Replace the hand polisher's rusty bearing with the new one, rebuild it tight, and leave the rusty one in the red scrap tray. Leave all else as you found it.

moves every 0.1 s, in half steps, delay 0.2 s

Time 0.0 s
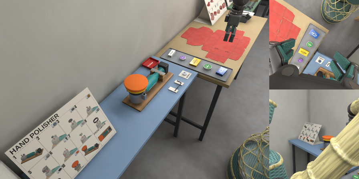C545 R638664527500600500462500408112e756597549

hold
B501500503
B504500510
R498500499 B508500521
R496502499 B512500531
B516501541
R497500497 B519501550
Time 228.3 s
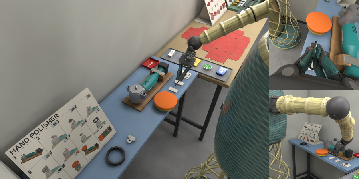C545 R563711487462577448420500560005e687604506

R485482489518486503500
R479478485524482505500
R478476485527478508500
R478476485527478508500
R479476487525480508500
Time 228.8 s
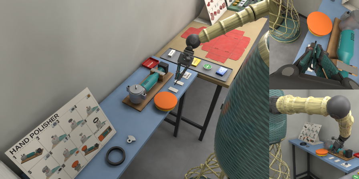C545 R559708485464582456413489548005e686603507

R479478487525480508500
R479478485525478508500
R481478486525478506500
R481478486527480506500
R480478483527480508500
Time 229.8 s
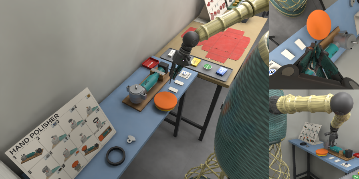C545 R548696478464592484407463499005e679599510

R473484479525478508500
R472486476525480508500
R468488475525480508500
R467490473527478508500
R467490473527478508500
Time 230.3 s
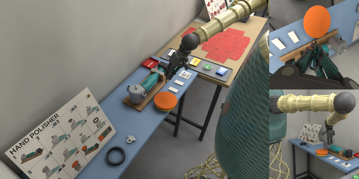C545 R541692473459591499412461472005e671597513

R467488471525480508500
R467488471525480508500
R467490473527480506500
R466490475527478506500e446504510
R467490473525478508500
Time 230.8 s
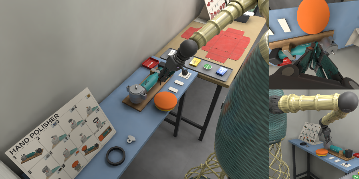C545 R532689465452587512423465446005e657596517

R469490473525478508500
R467488473525480508500
R467490473525480508500
R467492473527478508500
R467490471527478508500e444506504
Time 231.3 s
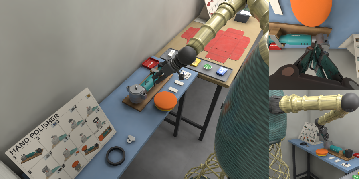C545 R523686459443579522438476425005e642596519

R467488473525480508500e446508500
R468490475525480508500e448506500
R470496476527478508500e452506500
R474498477525480508500e454504500
R483514482515488505500e466516500
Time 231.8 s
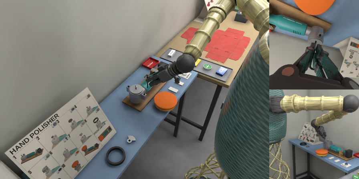C545 R514683452433569527456492411005e627598520

R490518491e479516500
R497528497
R501530498
R501526498
R500518500
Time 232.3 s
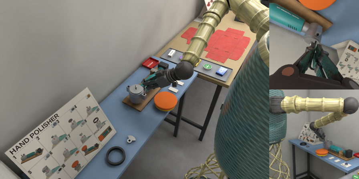C545 R511688449429564528463500407005e619601519

R500510500
hold
hold
hold
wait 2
R500502500
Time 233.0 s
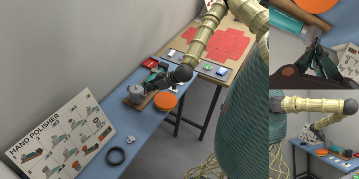C545 R511692449429564528463500407005e617603519

R501504498
R501504498
R501504498
R499504497
R499504497
R501504498
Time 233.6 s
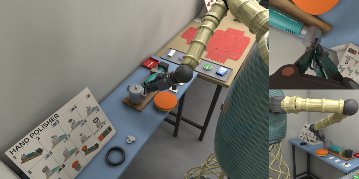C545 R511693449429564528463500407005e617604519

hold
hold
hold
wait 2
Re504506499
R498500499
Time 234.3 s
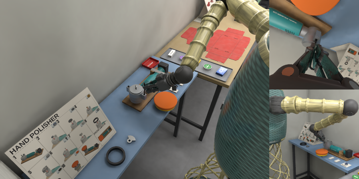C545 R511694448429564528463500407005e617604519

hold
R500504500
R500502500
hold
R501502498
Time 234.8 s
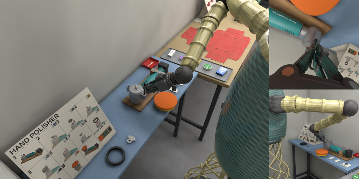C545 R511694449429564528463500407005e617605519

hold
hold
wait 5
R500502500499494497500
R500502500501488498500
R502502501500486500500
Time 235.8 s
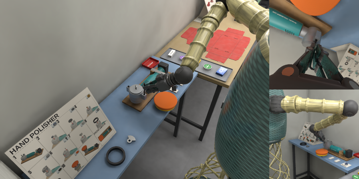C545 R511694449429564529463500407005e617605519

R502502501500486500500
R501502503499486497500
R501502503499484497500
R501502503500486500500
R501502503500486500500
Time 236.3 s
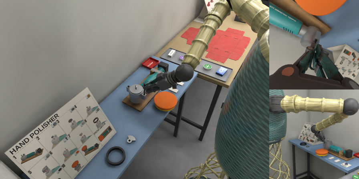C545 R511694449426564521473500404005e622602519

Re515496500
hold
R499498497
hold
hold
